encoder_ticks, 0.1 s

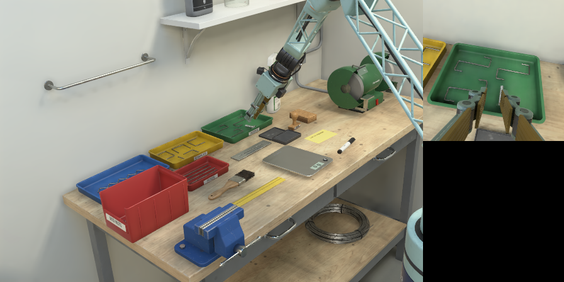R joints 68 50 88 56 20 102, 505 -935 81, 44 -36 -82, -64 -77 -1, 31. Torso joints 161. Base. Camera 550 1041 873, 6 -91 -42, -100 -4 -7
2824,2613,3047,2684,2271,3207,31,161,0,0,2048

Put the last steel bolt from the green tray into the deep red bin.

2828,2625,3043,2731,2249,3175,31,161,0,0,2048
